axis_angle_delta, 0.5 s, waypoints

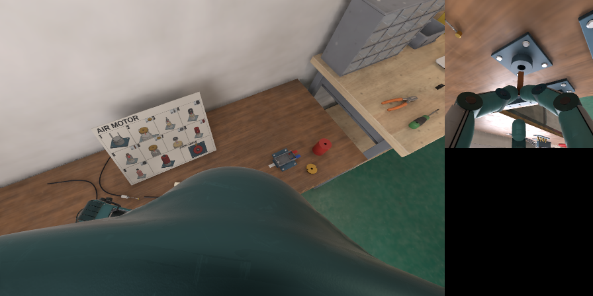R 23 469 64, -52 13 -85, -50 -85 18, 28, tips 0 -10 152, 9 5 153, -39 23 153. Base. Camera 91 9 840, 44 6 -90, 14 -99 0

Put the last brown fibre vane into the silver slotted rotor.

position: 0.1 0.0 -0.7; gripper: 2.8; thumb: 0.0 0.0 0.0; index: 0.0 -0.1 0.0; middle: 0.0 0.0 0.0
base: 0.0 0.0 0.0
